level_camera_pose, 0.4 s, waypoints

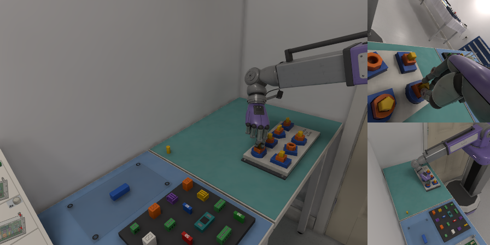R 238 467 689, -6 100 -6, -11 -6 -99, 4, tips 16 40 121, 25 63 123, 6 55 123, -8 29 65, -17 31 56. Base. Camera 1272, -3 47 88, 100 6 0
R559617422494600494489494401004t500500500i500500500m500500500r500500500l500500500 B500500500

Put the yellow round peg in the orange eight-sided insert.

R548611424494600496473494404031t499486501i499509500m500515500r499502512l499501509
